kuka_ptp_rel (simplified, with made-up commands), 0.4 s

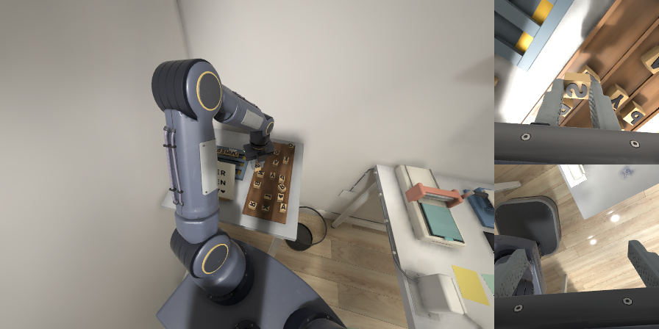R joints 33 -6 16 69 -19 110 -25, 296 -420 1234, 0 0 -100, 0 -100 0, 110. L joints -4 26 -15 106 -18 47 57, 435 284 879, -1 0 -100, 81 -59 0, 27. Torso joints 476. Base. Head 36 52. Camera 33 44 1483, 50 36 -79, 59 -81 0

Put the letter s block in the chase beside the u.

L: PTP_REL {A1 1.58, A2 1.12, A3 -3.71, A4 -3.94, A5 3.46, A6 1.18, A7 8.49}
L: GRIP(22.2)
